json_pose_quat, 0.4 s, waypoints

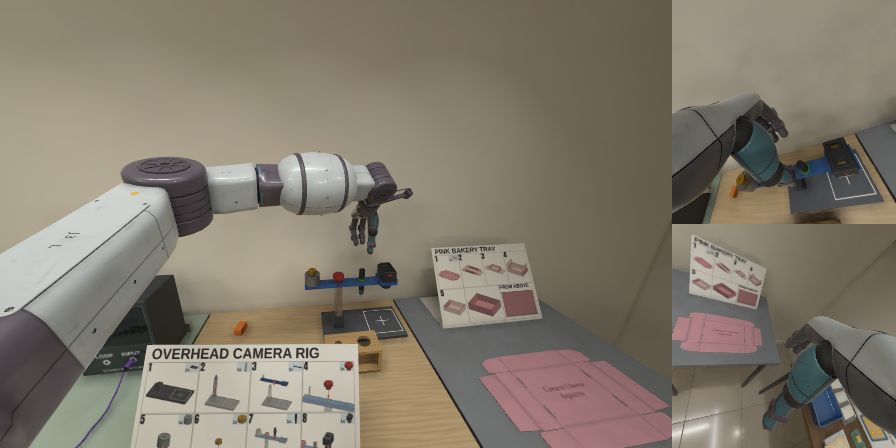R 619 -607 1247, 0 0 -100, 100 0 0, 119, tips 21 -13 152, 30 130 154, 6 130 155. L 914 250 1156, 3 -2 -100, -73 -68 -1, 56, tips 21 -17 153, 30 -93 154, 6 -94 154. Base. Head 25 17. Camera 216 39 1451, 87 40 -30, 42 -91 0
{"right": {"position": [0.619, -0.607, 1.247], "rotation": [0.000, -0.707, -0.707, -0.001], "gripper": 0.119, "thumb": [0.021, -0.013, 0.152], "index": [0.030, 0.130, 0.154], "middle": [0.006, 0.130, 0.155]}, "left": {"position": [0.914, 0.250, 1.156], "rotation": [0.003, 0.917, -0.398, 0.018], "gripper": 0.056, "thumb": [0.021, -0.017, 0.153], "index": [0.030, -0.093, 0.154], "middle": [0.006, -0.094, 0.154]}, "base": [0.000, 0.000, 0.000], "head": [0.428, 0.302]}

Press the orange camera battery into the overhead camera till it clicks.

{"right": {"position": [0.619, -0.607, 1.245], "rotation": [0.001, -0.707, -0.707, 0.000]}, "left": {"position": [0.863, 0.338, 1.157], "rotation": [0.001, 0.955, -0.295, 0.011], "gripper": 0.044, "thumb": [0.022, -0.026, 0.153], "index": [0.030, -0.088, 0.154], "middle": [0.006, -0.091, 0.154]}}
